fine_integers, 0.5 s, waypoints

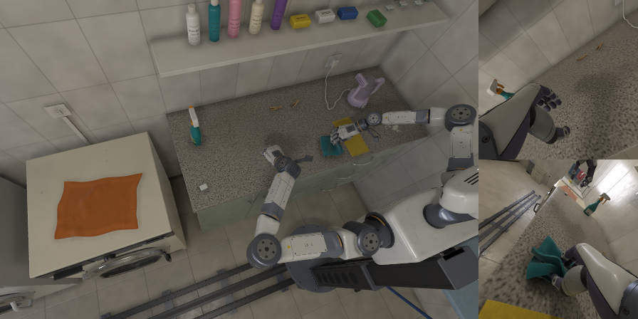R 533 -117 32, 1 8 -100, 15 99 9, 7, tips 16 39 121, 21 61 125, 4 61 125, -13 59 122, -27 59 109. L 500 313 162, 8 -11 -99, -100 0 -9, 47, tips 15 -15 125, 21 -78 125, 4 -78 125, -13 -78 122, -28 -80 109. Base. Camera 123 729 1196, 37 -23 -90, -34 -94 10
53348,-11723,3187,2343,31239,1340,671,1598,3927,12149,2099,6116,12502,432,6081,12497,-1282,5934,12215,-2721,5883,10921,50020,31300,16174,21980,-22120,2134,4746,1521,-1538,12467,2083,-7796,12516,428,-7772,12510,-1263,-7800,12185,-2780,-8010,10923,0,0,0

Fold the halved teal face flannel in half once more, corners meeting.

53395,-10443,5838,1616,31362,777,0,1903,6311,11063,1999,4316,11902,451,4884,12096,-1282,5434,12115,-2736,5495,10923,50038,31300,16151,21977,-22116,2136,4767,1523,-1549,12468,2086,-7780,12515,429,-7789,12514,-1260,-7807,12182,-2797,-8035,10944,1,0,0
